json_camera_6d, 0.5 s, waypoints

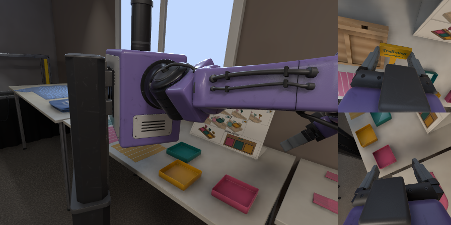R 388 93 579, -41 55 73, 83 -10 54, 94. L 45 12 1170, 8 89 46, 75 25 -62, 79. Base. Camera 473, 8 -95 -29
{"right": {"position": [0.388, 0.093, 0.579], "rotation": [-0.370, -0.830, 0.418, 0.834, -0.098, 0.543], "gripper": 0.094}, "left": {"position": [0.045, 0.012, 1.170], "rotation": [0.659, -0.392, 0.642, 0.747, 0.247, -0.617], "gripper": 0.079}, "base": [0.000, 0.000, 0.000]}

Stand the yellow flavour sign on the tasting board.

{"right": {"position": [0.388, 0.093, 0.579], "rotation": [-0.370, -0.830, 0.419, 0.834, -0.098, 0.543], "gripper": 0.094}, "left": {"position": [0.014, -0.035, 1.230], "rotation": [0.491, -0.831, 0.261, 0.749, 0.250, -0.613], "gripper": 0.070}, "base": [0.000, 0.000, 0.000]}
